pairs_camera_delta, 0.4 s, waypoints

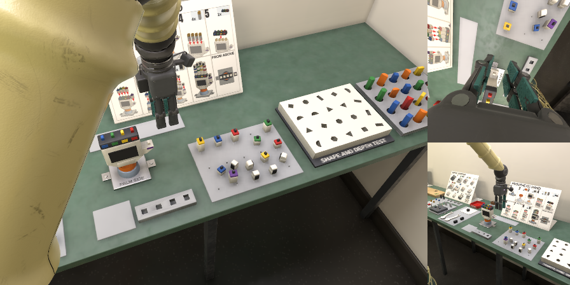R -116 -67 784, -2 63 78, 36 73 -58, 31. Base. Camera 751, 2 -62 -78

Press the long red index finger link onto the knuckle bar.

position x=+131 y=-5 z=+75 rotation rx=+0.1 ry=+0.2 rz=-0.2 | base forward=+0 left=+0 turn_left=+0.0
